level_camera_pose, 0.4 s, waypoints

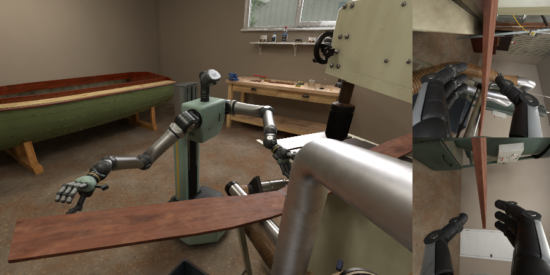R -507 566 679, -16 11 -98, 2 -99 -12, 51, tips 0 -35 145, 23 33 146, 0 33 146, -23 33 146. L 452 564 957, 36 24 -90, 7 -97 -23, 52, tips 0 36 145, 23 -34 146, 0 -34 146, -23 -34 146. Camera 1496, 1 38 92, 100 -2 0
R373642420484511402502401488051t500500500i500500500m500500500r500500500 L613641489536524410507403477052t500500500i500500500m500500500r500500500

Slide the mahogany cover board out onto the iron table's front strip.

R373642420478512403496401489051i500501500m500501500r500501500 L614643488539522411509403480052
